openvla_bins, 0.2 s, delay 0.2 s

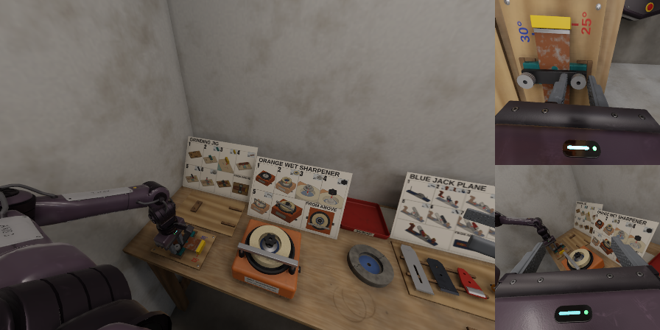R 378 105 292, -67 -27 70, 74 -17 65, 110. L -282 325 711, 0 81 58, -35 54 -76, 33. Base. Camera 723, 0 -81 -58

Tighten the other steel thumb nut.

128 128 128 128 128 128 255 129 119 124 129 125 126 76 128 128 128
